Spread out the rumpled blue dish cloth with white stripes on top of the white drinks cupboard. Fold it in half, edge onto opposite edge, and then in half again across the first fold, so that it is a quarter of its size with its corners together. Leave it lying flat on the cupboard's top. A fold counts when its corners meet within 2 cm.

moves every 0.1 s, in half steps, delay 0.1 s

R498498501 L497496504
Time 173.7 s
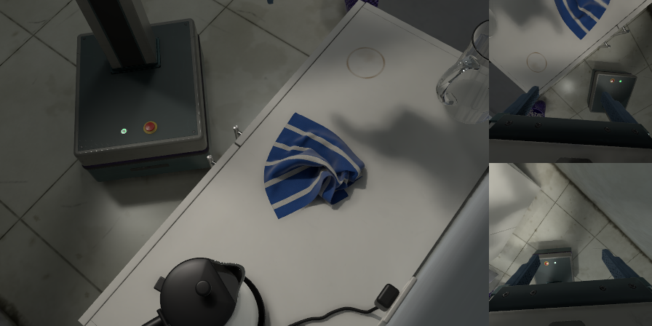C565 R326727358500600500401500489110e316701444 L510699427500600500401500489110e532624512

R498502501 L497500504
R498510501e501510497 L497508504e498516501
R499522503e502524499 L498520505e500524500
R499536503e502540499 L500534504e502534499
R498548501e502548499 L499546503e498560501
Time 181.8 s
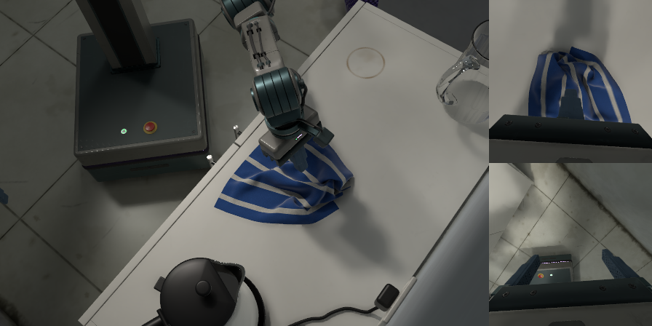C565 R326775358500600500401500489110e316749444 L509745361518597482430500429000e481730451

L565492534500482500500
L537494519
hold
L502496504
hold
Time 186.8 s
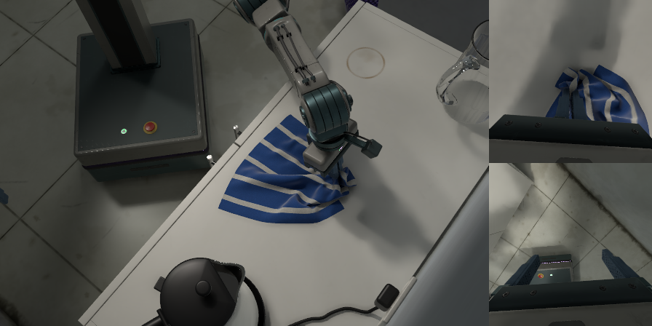C565 R326775358500600500401500489110e316749444 L524756361513599489437500422004e488725450

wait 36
L498494501498500496500
L500474504491500487500
L504450507481500476500
L506426512473500466500
L506414515469500462500
L506408515467500459500
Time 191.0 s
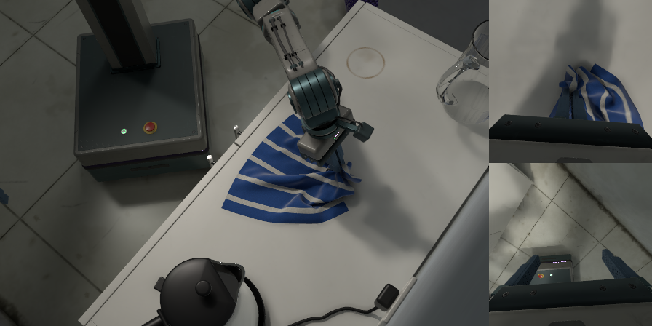C565 R326775358500600500401500489110e316749444 L525748362527594479437500422004e489727455

L506412515467500459500
L497438520473500465500
L486474525479500473500
L475514529487500484500
L469542532
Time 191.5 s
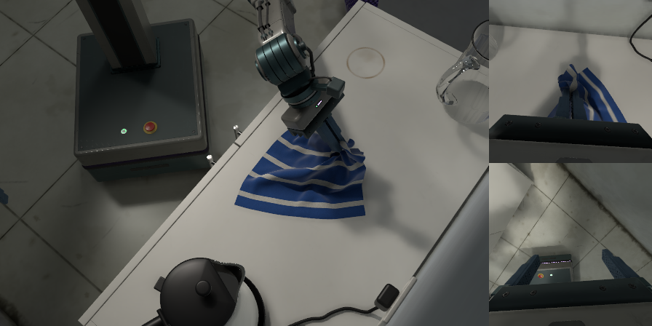C565 R326775358500600500401500489110e316749443 L524735366549578461437500422004e491732467

L467556531500498500500
L467558531503500505500
L466558529506500508500
L468556530507500510500
L469550527506500508500
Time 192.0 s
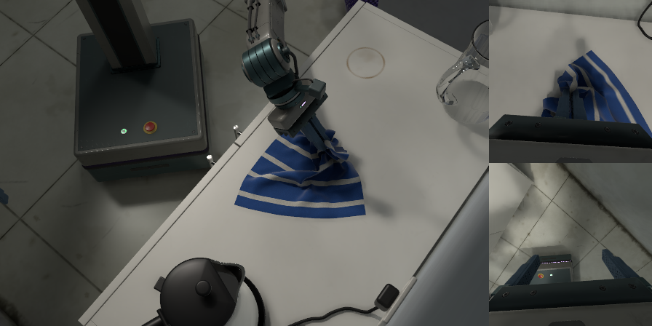C565 R326775358500600500401500489110e316749443 L518747372548579461437500422004e488738477

L474542523505500506500
L481528516503500505500
hold
L496502505501500502500
hold
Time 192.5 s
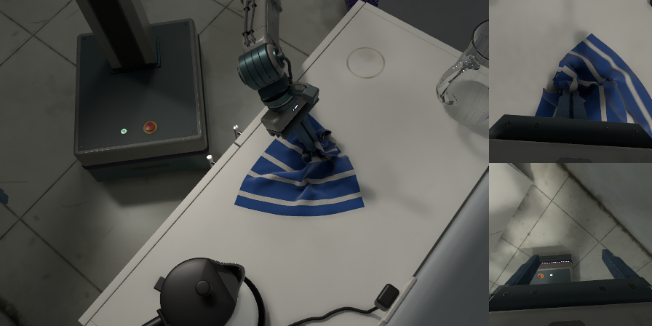C565 R326775358500600500401500489110e316749443 L514755376545582464437500422004e485741481

hold
hold
L498496501500500500521
hold
hold
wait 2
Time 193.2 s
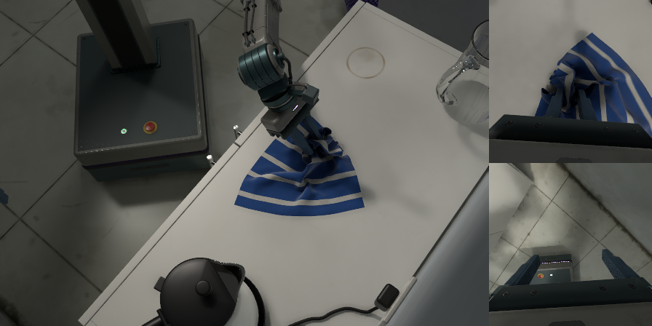C565 R326775358500600500401500489110e316749443 L514755376545582464437500422025e485741480

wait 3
L496484505
L491464509
L485442506500498500500
L481430499501498502500
L481438472505492509500
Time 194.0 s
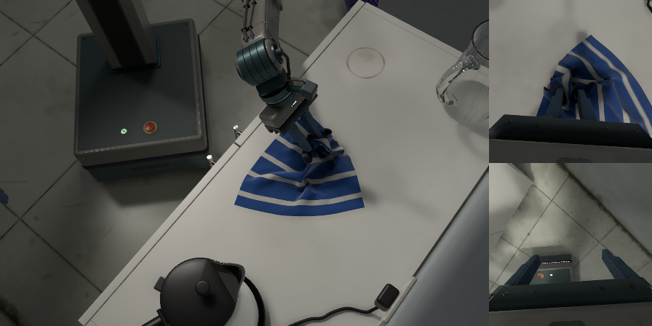C565 R326775358500600500401500489110e316749443 L513751377545582464437500422025e486740480

L482460435511486517500
L480484402515478524500
L479496382517476527500
L477500379518476529500
L477498383517476527500
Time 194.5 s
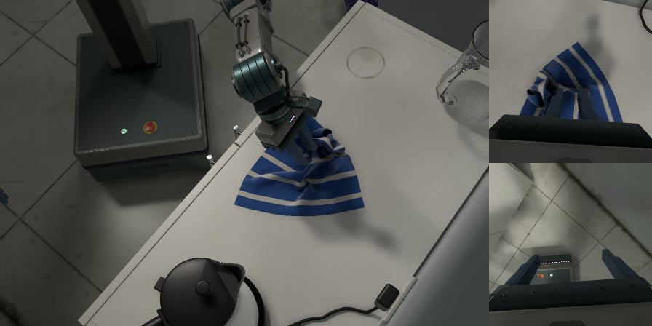C565 R326775358500600500401500489110e316749443 L509744363537589475446499416025e478736456

L482498401515480524500
L484498422511484517500
L489498449506490511500
hold
L498496492499498503500
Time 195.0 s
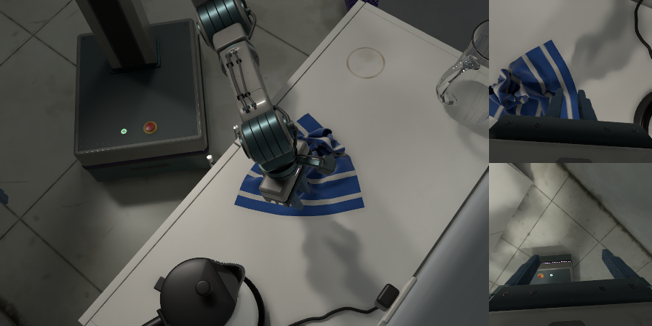C565 R326775358500600500401500489110e316749444 L506744342525596489459500409025e470720431

hold
hold
hold
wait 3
L501498502
hold
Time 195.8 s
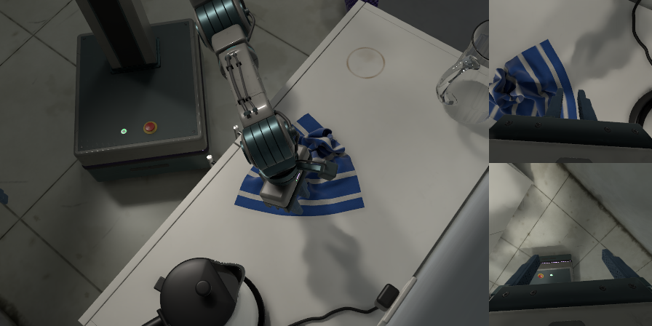C565 R325775358500600500401500489110e316749444 L506744341524597489460500409025e470719430

L501498502
hold
hold
L522500511499498498475
L549506520499496494500
L582512532498492492500
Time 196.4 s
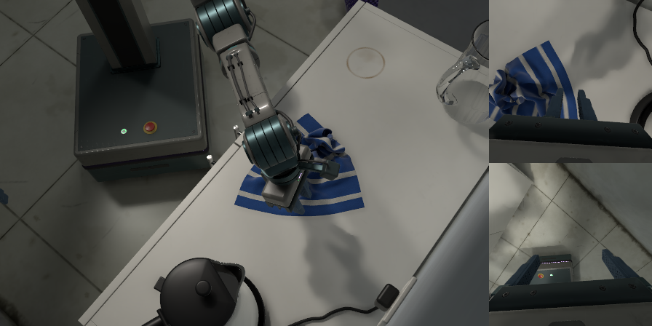C565 R325775358500600500401500489110e316749444 L508744342524596489460500408025e470719430

L601518538497490490500
L604520538497488490500
L590520534495490491500
L564522523496494493500
L537528515
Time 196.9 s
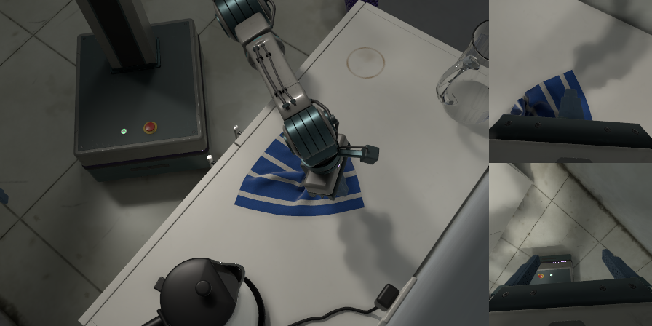C565 R326775358500600500401500489110e316749444 L527749348531594489467500406000e480719436

L518532509
L505534504
L499534503
L498532501
L497522504
